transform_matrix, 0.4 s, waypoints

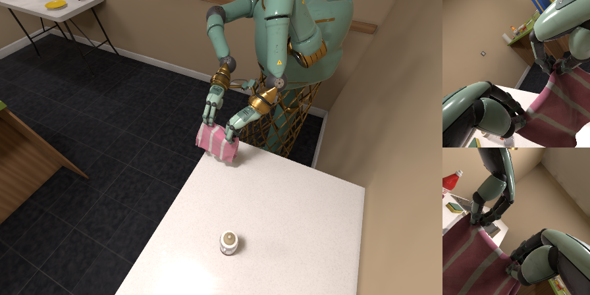R 424 243 218, 35 39 -85, 57 63 53, 0, tips 13 37 103, 18 47 105, 3 47 104. L 378 327 217, 16 3 -99, -93 -31 -17, 0, tips 13 -38 102, 18 -48 105, 4 -47 103. Camera 539 676 714, -19 -54 -82, -94 33 0
right matrix: -0.739 0.574 0.352 0.424 0.674 0.626 0.392 0.243 0.004 0.527 -0.850 0.218; gripper: 0.000; thumb: 0.013 0.037 0.103; index: 0.018 0.047 0.105; middle: 0.003 0.047 0.104
left matrix: 0.314 -0.935 0.165 0.378 -0.949 -0.313 0.033 0.327 0.021 -0.166 -0.986 0.217; gripper: 0.000; thumb: 0.013 -0.038 0.102; index: 0.018 -0.048 0.105; middle: 0.004 -0.047 0.103

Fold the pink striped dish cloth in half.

right matrix: -0.761 0.587 0.278 0.400 0.649 0.671 0.359 0.235 0.024 0.453 -0.891 0.245; thumb: 0.015 0.051 0.096; index: 0.017 0.035 0.100; middle: 0.004 0.044 0.102
left matrix: 0.353 -0.930 0.100 0.350 -0.935 -0.355 -0.003 0.316 0.038 -0.092 -0.995 0.243; thumb: 0.015 -0.050 0.097; index: 0.017 -0.037 0.100; middle: 0.004 -0.045 0.102
